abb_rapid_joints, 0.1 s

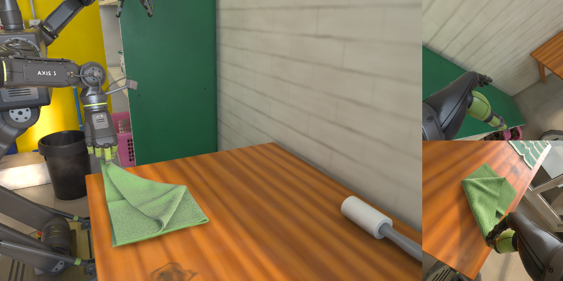R joints 76 112 -85 129 75 -84 104, 241 -480 99, -3 38 -92, 8 -92 -38, 0, tips 14 38 125, 23 45 124, 6 51 127, -10 42 57, -22 41 52. L joints 130 9 -79 82 -88 102 -106, 424 -41 461, 0 0 -100, -100 0 0, 96, tips 15 12 123, 21 -106 124, 4 -106 125, -13 -107 122, -28 -104 102. Torso joints 344. Camera 192 -1369 469, 34 87 -36, 93 -37 -2
T_ROB_R: MoveAbsJ [75.8,112.2,-84.6,128.6,74.9,-84.0,103.8], vmax, fine, tool0;
T_ROB_R: g_MoveTo 0.0;
T_ROB_R: Set_thumb [14.1,37.8,125.4];
T_ROB_R: Set_index [22.5,45.2,123.9];
T_ROB_R: Set_middle [6.2,51.4,126.7];
T_ROB_R: Set_ring [-10.0,41.9,57.2];
T_ROB_R: Set_little [-21.7,40.9,52.5];
T_ROB_L: MoveAbsJ [130.1,8.5,-78.6,82.3,-88.4,102.2,-105.7], vmax, fine, tool0;
T_ROB_L: g_MoveTo 96.0;
T_ROB_L: Set_thumb [15.0,12.0,123.1];
T_ROB_L: Set_index [21.1,-105.6,124.2];
T_ROB_L: Set_middle [4.0,-106.2,125.3];
T_ROB_L: Set_ring [-12.6,-106.9,121.5];
T_ROB_L: Set_little [-28.2,-104.4,102.2];
Set_torso [343.7];

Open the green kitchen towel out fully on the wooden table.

T_ROB_R: MoveAbsJ [73.9,110.1,-89.4,130.1,72.8,-78.8,108.1], vmax, fine, tool0;
T_ROB_R: Set_thumb [15.4,49.3,121.9];
T_ROB_R: Set_index [22.3,44.6,123.5];
T_ROB_R: Set_middle [5.6,44.5,123.6];
T_ROB_R: Set_ring [-10.5,41.4,57.4];
T_ROB_R: Set_little [-21.0,40.1,53.4];
T_ROB_L: MoveAbsJ [130.2,8.5,-78.6,82.2,-88.4,102.2,-105.8], vmax, fine, tool0;
